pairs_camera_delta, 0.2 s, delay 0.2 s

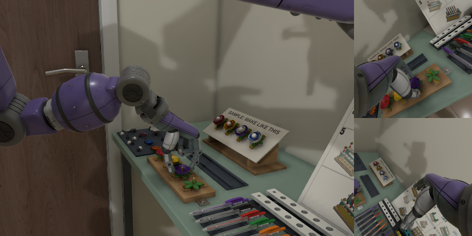R 193 -156 442, -1 96 27, 65 -20 73, 96, tips 15 -12 123, 21 106 124, 4 106 125, -13 107 122. L 12 113 719, 0 96 27, -91 11 -40, 22, tips 15 -21 124, 15 -72 125, 7 -44 73, -10 -40 64. Base. Camera 339, 1 -96 -27

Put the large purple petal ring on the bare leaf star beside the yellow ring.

R: position x=+0 y=+0 z=+0 thumb thumb_x=+0 thumb_y=+0 thumb_z=+0 | L: position x=+0 y=+0 z=+0 grip=+4 thumb thumb_x=+0 thumb_y=+3 thumb_z=+0 index index_x=+0 index_y=-3 index_z=+0 middle middle_x=+0 middle_y=+0 middle_z=+1 ring ring_x=+0 ring_y=+0 ring_z=+0 | base forward=+0 left=+0 turn_left=+0.0
